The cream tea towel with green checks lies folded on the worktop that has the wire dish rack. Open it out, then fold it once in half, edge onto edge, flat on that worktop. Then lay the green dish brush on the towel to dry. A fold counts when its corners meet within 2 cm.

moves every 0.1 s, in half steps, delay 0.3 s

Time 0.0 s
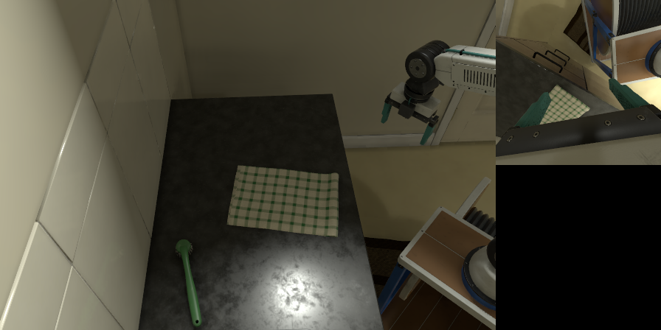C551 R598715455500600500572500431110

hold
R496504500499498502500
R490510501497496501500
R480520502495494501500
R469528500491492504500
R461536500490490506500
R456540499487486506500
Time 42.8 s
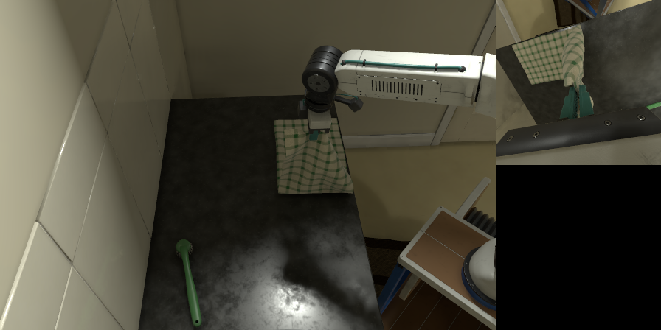C551 R534703435500599514502514401006

R500526426509500501500
R504530428509500501500
R505534429509500501500
R503540432509500501500
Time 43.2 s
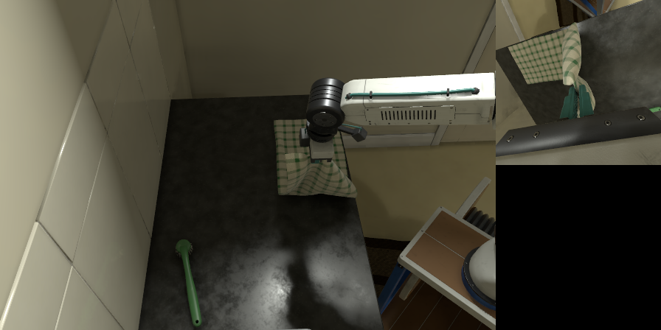C551 R534708417500597523502523403006

R502544434509500501500
R500546437510500499500
R501546440512500500500
R502548445511500502500
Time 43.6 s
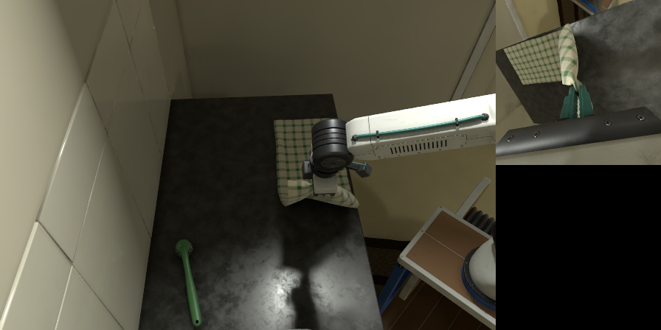C551 R534716404499596529502529404006

R505548449509500501500
R502548457510500499500
R501544468509500501500
R502536478504500500500
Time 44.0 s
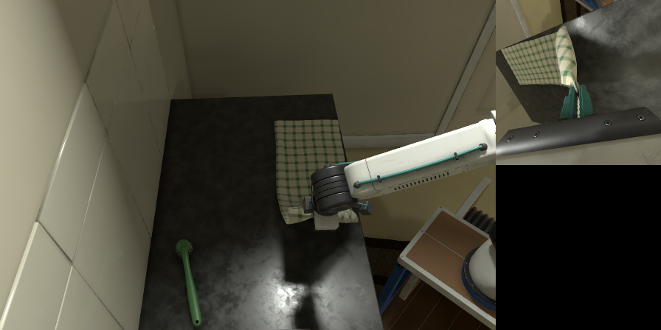C551 R535727391499593537502537407006

R502522485503500499500
R502512492
R501502498
hold
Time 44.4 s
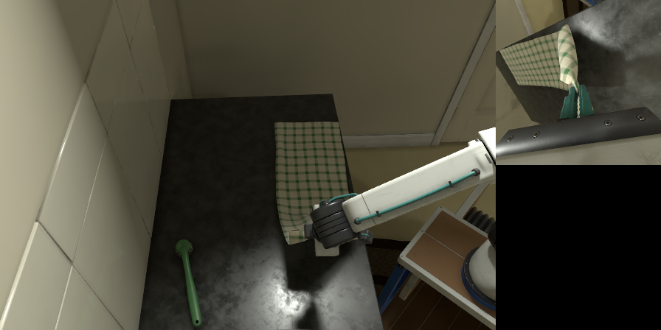C551 R535735384499591542502542409006

hold
hold
hold
hold
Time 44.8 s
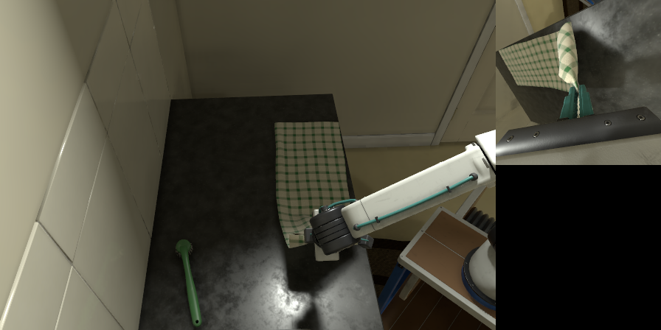C551 R535736384500591543502543410006

hold
hold
hold
hold
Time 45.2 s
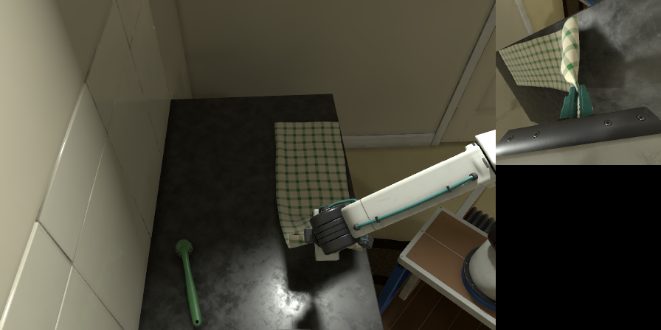C551 R535736384500591543502543410006

hold
hold
hold
hold
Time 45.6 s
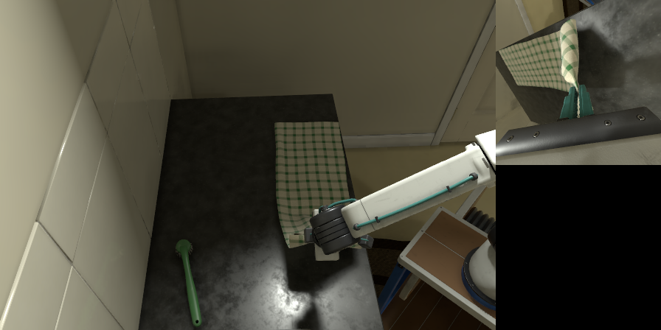C551 R535736384500591543502543410006

hold
hold
hold
hold
